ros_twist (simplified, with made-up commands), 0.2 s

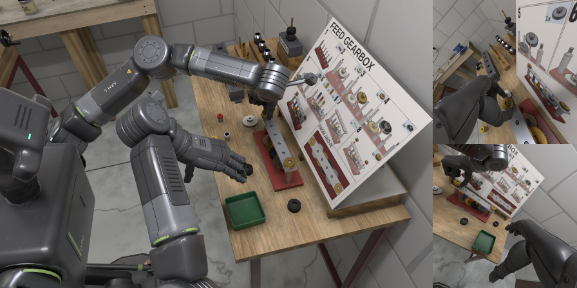R 437 10 210, 0 0 -100, 100 0 0, 96, tips 15 -12 123, 21 106 124, 4 106 125, -13 107 122, -28 104 102. L 626 278 110, 0 1 -100, -2 -100 -1, 15, tips 14 -27 124, 15 -68 125, 7 -45 63, -10 -43 56, -22 -41 51. Base. Camera 440 -418 782, 2 67 -74, 98 -14 -10

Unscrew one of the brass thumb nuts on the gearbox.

right_twist: {linear: {x: 0.000, y: 0.000, z: 0.000}, angular: {x: 0.00, y: 0.00, z: 0.00}}
right_gripper: {position: 0.096}
right_thumb: {thumb_x: 0.000, thumb_y: 0.000, thumb_z: 0.000}
right_index: {index_x: 0.000, index_y: 0.000, index_z: 0.000}
right_middle: {middle_x: 0.000, middle_y: 0.000, middle_z: 0.000}
right_ring: {ring_x: 0.000, ring_y: 0.000, ring_z: 0.000}
right_little: {little_x: 0.000, little_y: 0.000, little_z: 0.000}
left_twist: {linear: {x: -0.001, y: -0.004, z: -0.001}, angular: {x: -0.04, y: 0.02, z: -0.52}}
left_gripper: {position: 0.017}
left_thumb: {thumb_x: 0.000, thumb_y: 0.010, thumb_z: 0.000}
left_index: {index_x: -0.001, index_y: -0.010, index_z: 0.001}
left_middle: {middle_x: 0.000, middle_y: 0.000, middle_z: 0.000}
left_ring: {ring_x: 0.000, ring_y: 0.000, ring_z: 0.000}
left_little: {little_x: 0.000, little_y: 0.000, little_z: 0.000}
cmd_vel: {linear: {x: 0.000, y: 0.000}, angular: {z: 0.00}}
